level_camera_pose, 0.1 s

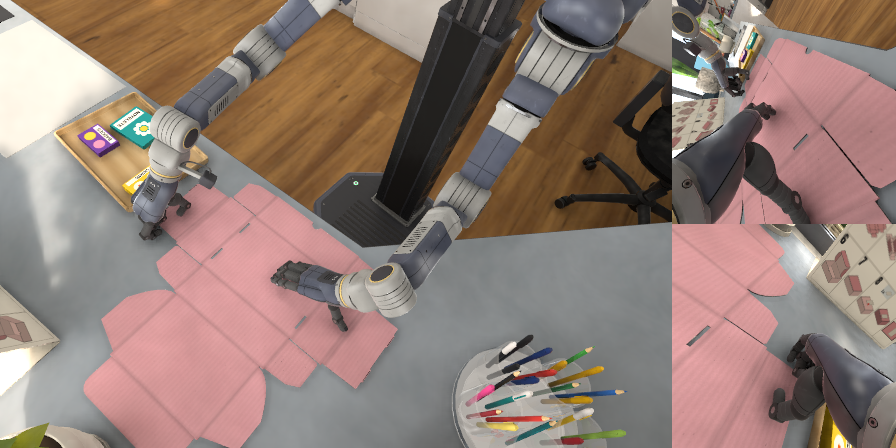R -275 805 454, 7 99 9, -61 12 -78, 29, tips 16 17 107, 16 77 107, 6 44 74, -10 40 66, -21 39 60. L 41 805 287, -21 96 -21, 74 2 -67, 96, tips 15 36 105, 22 -129 108, 5 -130 108, -13 -131 105, -30 -124 84. Base. Camera 1554, 10 86 51, 99 -11 0
R431701363507599509439512422029t500500500i500500500m500500500r500500500l500500500 L510701322479596479574502433096t500500500i500500500m500500500r500500500l500500500 B500500500

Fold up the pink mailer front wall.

R432702365507599510439512422029 L511702322480596479574501432096t501500500i503502501l499500499
